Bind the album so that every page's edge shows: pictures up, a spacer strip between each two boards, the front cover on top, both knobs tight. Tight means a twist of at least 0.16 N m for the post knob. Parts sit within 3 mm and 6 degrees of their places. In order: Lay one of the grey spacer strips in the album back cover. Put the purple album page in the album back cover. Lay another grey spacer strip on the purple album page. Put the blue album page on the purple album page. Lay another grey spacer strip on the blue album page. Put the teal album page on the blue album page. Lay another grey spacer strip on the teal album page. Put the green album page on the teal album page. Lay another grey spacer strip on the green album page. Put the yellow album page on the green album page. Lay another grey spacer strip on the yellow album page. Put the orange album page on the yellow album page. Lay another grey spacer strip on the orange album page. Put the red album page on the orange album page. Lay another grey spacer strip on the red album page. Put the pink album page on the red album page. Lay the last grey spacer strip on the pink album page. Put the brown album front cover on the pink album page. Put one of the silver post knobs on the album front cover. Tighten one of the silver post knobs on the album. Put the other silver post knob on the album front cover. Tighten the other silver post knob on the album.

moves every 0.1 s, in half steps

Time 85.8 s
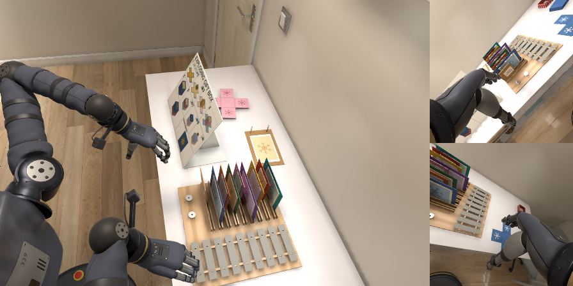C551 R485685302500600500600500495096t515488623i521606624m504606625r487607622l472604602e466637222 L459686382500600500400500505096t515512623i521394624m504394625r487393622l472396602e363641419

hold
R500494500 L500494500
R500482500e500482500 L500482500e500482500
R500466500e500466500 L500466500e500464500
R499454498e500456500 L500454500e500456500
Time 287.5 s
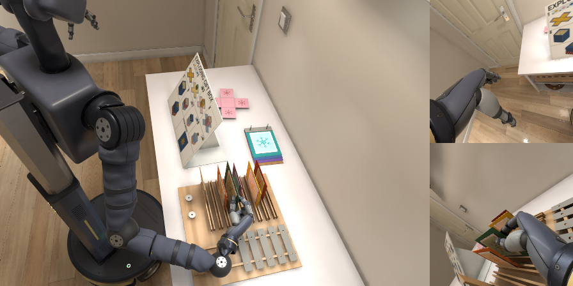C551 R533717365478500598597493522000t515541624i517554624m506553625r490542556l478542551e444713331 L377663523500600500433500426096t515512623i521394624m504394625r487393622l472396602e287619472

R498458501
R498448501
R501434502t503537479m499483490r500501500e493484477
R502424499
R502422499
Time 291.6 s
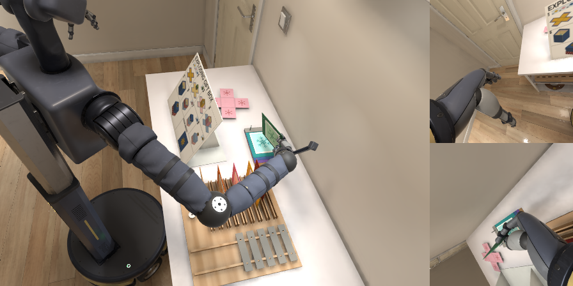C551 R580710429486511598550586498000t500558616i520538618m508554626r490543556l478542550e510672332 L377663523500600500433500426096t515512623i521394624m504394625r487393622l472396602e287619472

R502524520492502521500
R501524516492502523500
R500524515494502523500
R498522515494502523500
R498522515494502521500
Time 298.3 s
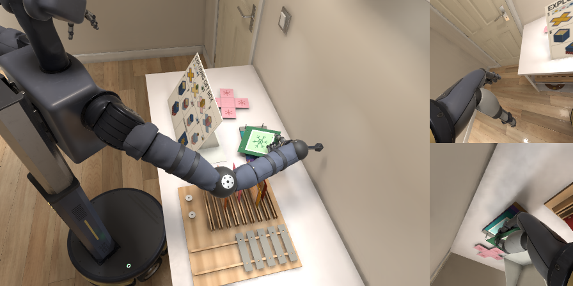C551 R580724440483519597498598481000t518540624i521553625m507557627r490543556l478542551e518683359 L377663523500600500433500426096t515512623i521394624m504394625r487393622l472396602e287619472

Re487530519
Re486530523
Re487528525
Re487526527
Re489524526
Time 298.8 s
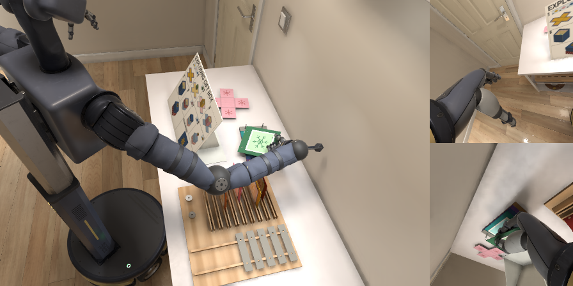C551 R580724440483519597498598481000t518540624i521553625m507557627r490543556l478542551e514690365 L377663523500600500433500426096t515512623i521394624m504394625r487393622l472396602e287619472

hold
hold
hold
R500492500
R500484500
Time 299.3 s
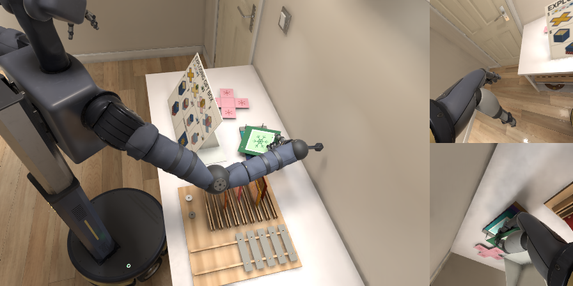C551 R580723440483519597498598481000t518540624i521553625m507557627r490543556l478542551e513692367 L377663523500600500433500426096t515512623i521394624m504394625r487393622l472396602e287619472

R500474500
R499468498499500498500
R499466496498498492500
R500470494497496488500
R500474492495496485500
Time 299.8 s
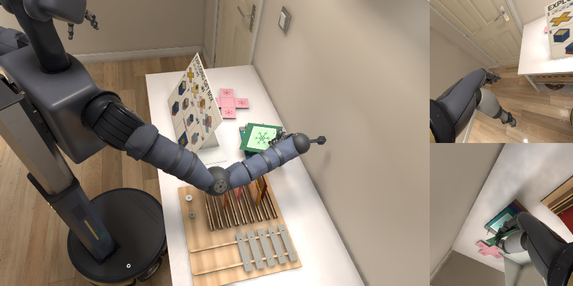C551 R580716439483522596505598479000t518540624i521553625m507557627r490543556l478542551e514690364 L377663523500600500433500426096t515512623i521394624m504394625r487393622l472396602e287619472

R500480492495496483500
R500482492495494483500
R499482490495494483500
R499482490494496481500
R500482492494496481500
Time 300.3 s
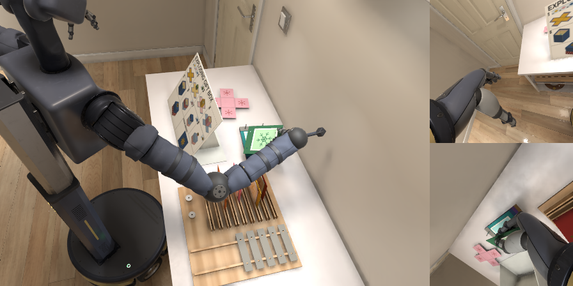C551 R580711437483530594522594474000t518540624i521553625m507557627r490543556l478542551e513690359 L377663523500600500433500426096t515512623i521394624m504394625r487393622l472396602e287619472

R500482492494494481500
R495484491495494483500
R497484490495496483500
R499484490493496483500
R497482490495496483500
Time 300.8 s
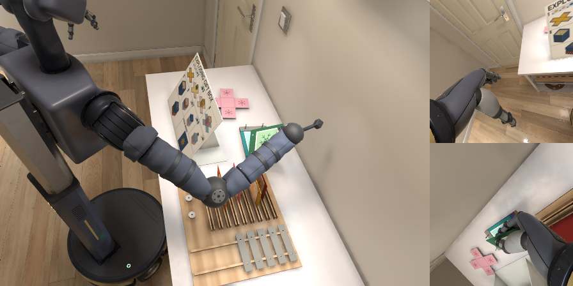C551 R579707434485538591538588470000t518540624i521553625m507557627r490543556l478542551e512689354 L377663523500600500433500426096t515512623i521394624m504394625r487393622l472396602e287619472

R497484490494494481500
R499484490494494481500
R499484490495496483500
R497484490493496483500
R497484490492496481500
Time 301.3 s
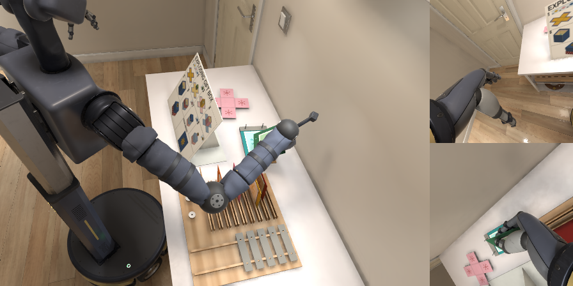C551 R579703431488545588554578468000t518540624i521553625m507557627r490543556l478542551e511687348 L377663523500600500433500426096t515512623i521394624m504394625r487393622l472396602e287619472

R497484490494496481500
R497484490495494483500
R498486486495494483500
R497490482495496483500
R493494477495496483500
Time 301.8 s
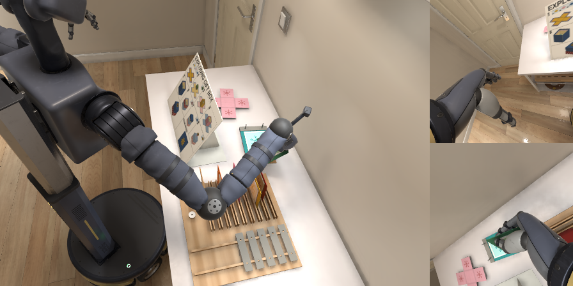C551 R578700427492552585567566466000t518540624i521553625m507557627r490543556l478542551e510686343 L377663523500600500433500426096t515512623i521394624m504394625r487393622l472396602e287619472

R494494473494494481500
R493498471492494481500
R493498471492496481500
R495498468495496483500
R495496468495496483500
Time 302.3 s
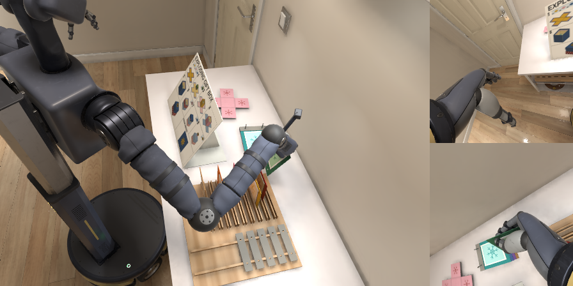C551 R577699419498557582579551466000t518540624i521553625m507557627r490543556l478542551e505685334 L377663523500600500433500426096t515512623i521394624m504394625r487393622l472396602e287619472

R495496468495496483500
R493498471494494481500
R493500471492494481500
R491500469493496483500
R492498467495496483500
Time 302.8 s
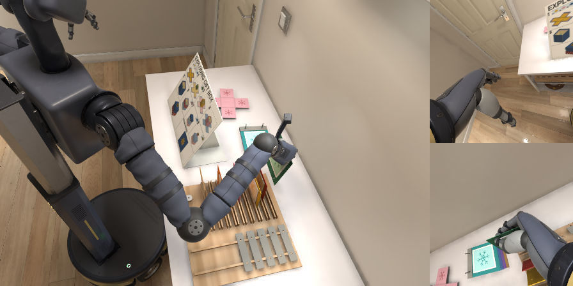C551 R575699411504562578588535467000t518540624i521553625m507557627r490543556l478542551e498686327 L377663523500600500433500426096t515512623i521394624m504394625r487393622l472396602e287619472

R492500465495496483500
R490504465496496487500
R488508466497498490500
R486510467498498494500
R485510471
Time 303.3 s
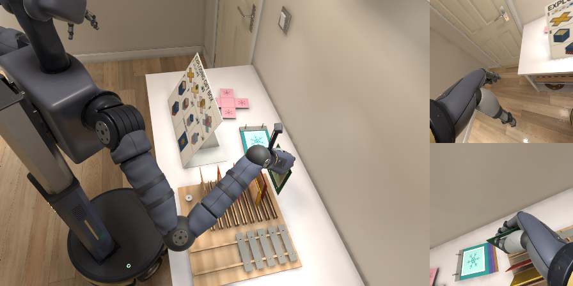C551 R572701401508564577592526469000t518540624i521553625m507557626r490543556l478542551e488691322 L377663523500600500433500426096t515512623i521394624m504394625r487393622l472396602e287619472

R489508476
R493506483
Re491496492
hold
hold
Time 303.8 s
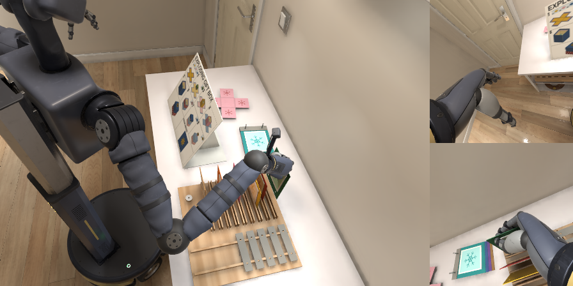C551 R571702399508563577592526469000t518540624i521553625m507557626r490543556l478542551e485691320 L377663523500600500433500426096t515512623i521394624m504394625r487393622l472396602e287619472

hold
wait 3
R496500499
R491502497
R486504496
R484504496499500498500
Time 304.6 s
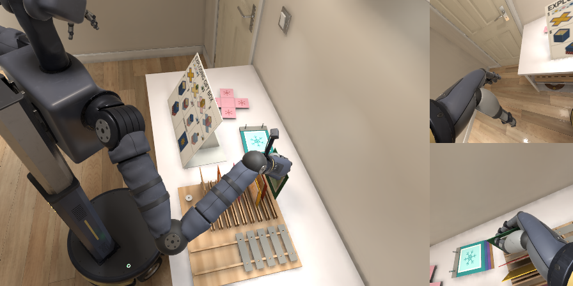C551 R569702398508564577592526469000t518540624i521553625m507557626r490543556l478542551e483692320 L377663523500600500433500426096t515512623i521394624m504394625r487393622l472396602e287619472

R487504498
R489506499
R494508500
R496508499
hold
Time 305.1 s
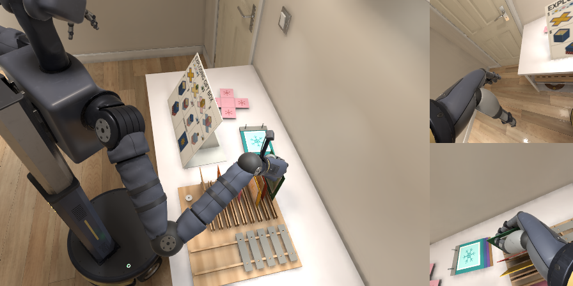C551 R567704398509564577592525469000t518540624i521553625m507557626r490543556l478542551e480694320 L377663523500600500433500426096t515512623i521394624m504394625r487393622l472396602e287619472

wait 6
R498500501
R498502499
hold
hold
R498502501
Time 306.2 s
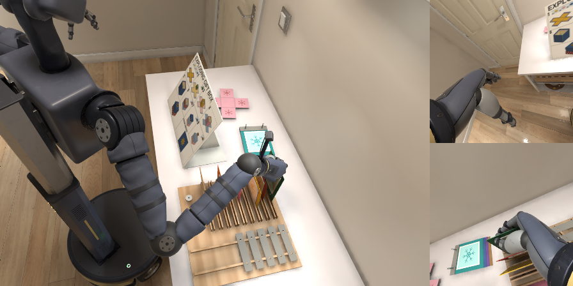C551 R567704398509564577592525469000t518540624i521553625m507557626r490543556l478542551e480694320 L377663523500600500433500426096t515512623i521394624m504394625r487393622l472396602e287619472

R498506501
R498508501
R500508500
R500508500
R500508500
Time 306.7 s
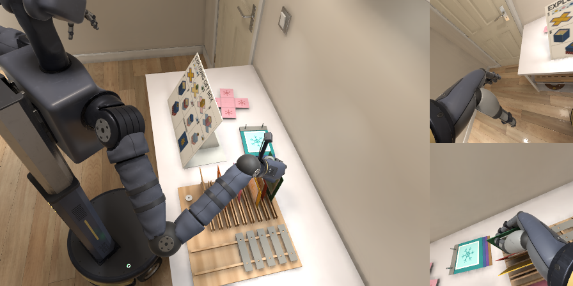C551 R566706398509564577592525469000t518540624i521553625m507557626r490543556l478542551e479695320 L377663523500600500433500426096t515512623i521394624m504394625r487393622l472396602e287619472

R500508500
R498508501
R498508501
R498510501
R500508500
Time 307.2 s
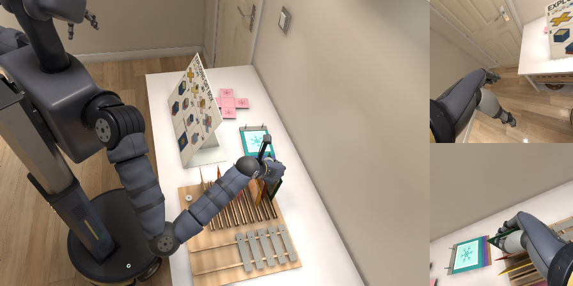C551 R566709398509564577592525469000t518540624i521553625m507557626r490543556l478542551e478695320 L377663523500600500433500426096t515512623i521394624m504394625r487393622l472396602e287619472

R500508500
R500506500
R500506500
hold
hold
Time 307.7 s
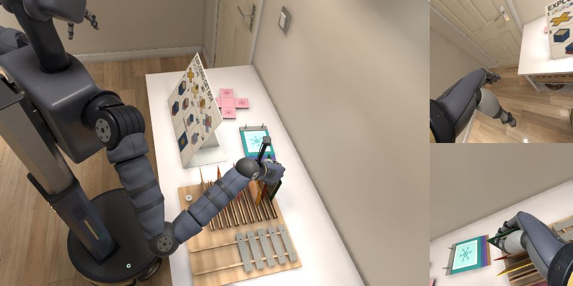C551 R566710398509564577592525469000t518540624i521553625m507557626r490543556l478542551e477696320 L377663523500600500433500426096t515512623i521394624m504394625r487393622l472396602e287619472

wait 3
Rt504495500i499503500m501503500
Rt507496499
Rt507497499m501503500
Rt504496499i499503500m501503500
Rt497492501i499503500m500503500
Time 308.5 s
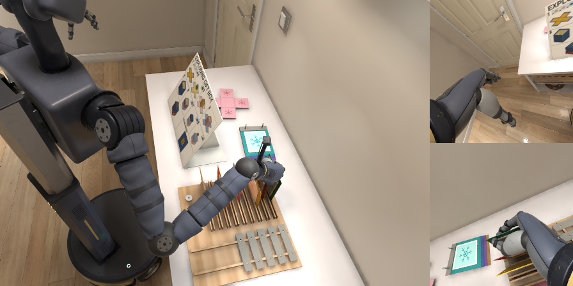C551 R566710398509564577592525469010t524534623i520557625m508561626r490543556l478542551e477696320 L377663523500600500433500426096t515512623i521394624m504394625r487393622l472396602e287619472

Rt495492501i500503500m500503500
Rt495494501i501503500m499503500
Rt497497501i501503500m499503500
Ri500503500m499503500
Rt499499500i500503500m499503499
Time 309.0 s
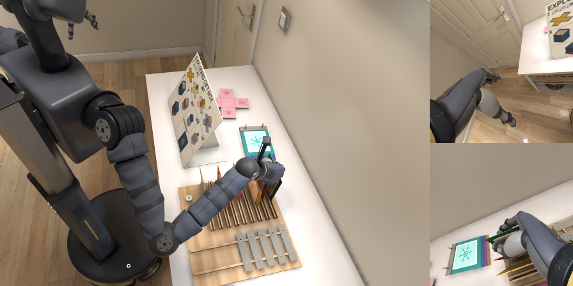C551 R566710398509564577592525469022t519527625i520561625m507566626r490543556l478542551e477696320 L377663523500600500433500426096t515512623i521394624m504394625r487393622l472396602e287619472

Rt499499500i500503500m499503500
Ri500503500m498503499
Ri500504500m498503499
R500494500i500504500m499503499
R502486499i500505501m499504500
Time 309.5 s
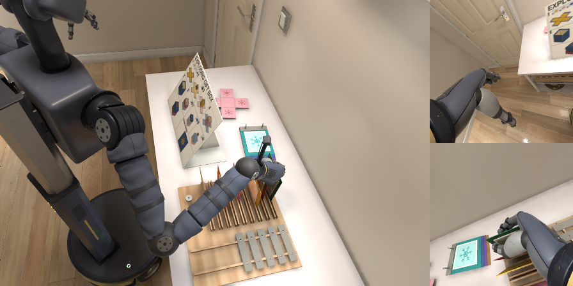C551 R566709398509564577592525469028t518526625i520567625m504570625r490543556l478542551e477696320 L377663523500600500433500426096t515512623i521394624m504394625r487393622l472396602e287619472

R502478499i500505501m500504500
R502472501i500505500m500504500
R502468501i500504500m500504500
R504464499i500504500m500505500
R504464499i500505500m500505500
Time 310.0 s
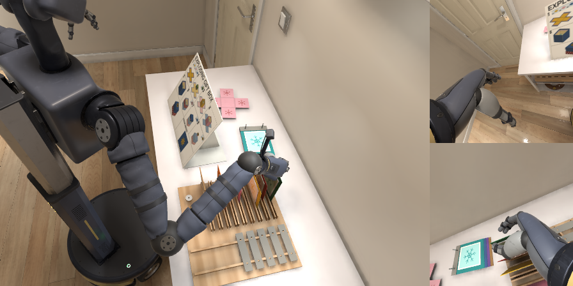C551 R567701398509564577592525469035t518525625i521574625m504577625r490543556l478542551e480694320 L377663523500600500433500426096t515512623i521394624m504394625r487393622l472396602e287619472

R502468501i500505500m500504500e517482495
R502474499i500505500
R502482499
hold
R500496500
